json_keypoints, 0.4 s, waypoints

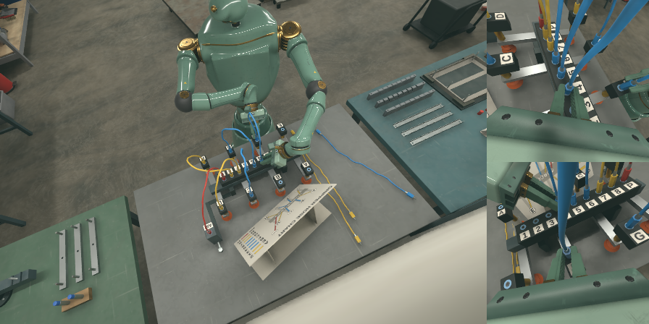R 451 32 152, 72 6 -69, 8 -100 0, 13. L 589 54 148, -13 -71 -69, -98 18 0, 13. Base. Camera 1114 51 1087, -49 -8 -87, 6 99 -13
{"right": {"points": [363.8, 25.2, 234.6, 449.1, 48.8, 152.0, 451.9, 15.9, 151.9]}, "left": {"points": [605.0, 138.9, 231.4, 572.8, 56.7, 148.4, 605.1, 50.6, 148.4]}, "base": [0.0, 0.0, 0.000]}

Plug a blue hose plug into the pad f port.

{"right": {"points": [363.4, 24.2, 222.1, 448.5, 41.0, 138.6, 450.1, 21.1, 138.6]}, "left": {"points": [604.8, 137.7, 218.8, 578.8, 54.9, 135.3, 598.4, 51.2, 135.2]}}
